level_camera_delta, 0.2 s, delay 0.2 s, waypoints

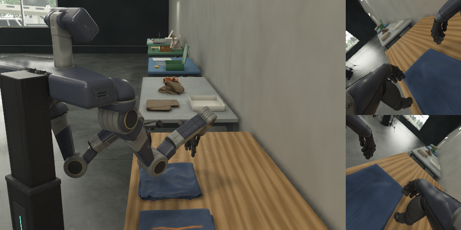R 86 614 1528, -5 100 5, -28 -6 96, 55, tips 15 12 124, 21 82 125, 4 82 125, -12 83 122, -28 84 109. L -115 614 1512, 5 100 5, -14 6 -99, 55, tips 15 -12 124, 21 -81 125, 4 -82 125, -12 -83 121, -28 -85 109. Base. Camera 1572, 0 28 96, 100 -1 0

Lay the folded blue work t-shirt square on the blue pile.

R498503510499500500499t500499500i500500500m500499500r500500500l500501500 L498503510498500500501t500500500i500500500m500501500r500500500l500499500 B546543500
